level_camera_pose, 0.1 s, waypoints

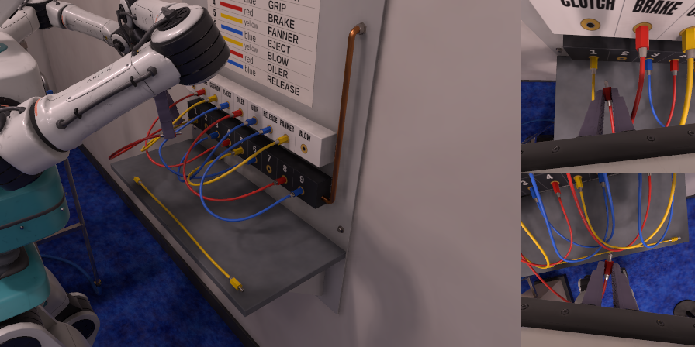R -201 428 866, 10 99 3, 29 0 -96, 14. L -241 527 1142, 35 93 15, 71 -15 -69, 14. Camera 687, 0 53 85, 100 -1 0
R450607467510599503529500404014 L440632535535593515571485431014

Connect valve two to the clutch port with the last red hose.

R450607471510599504533501406000 L448636535544590502560472425000
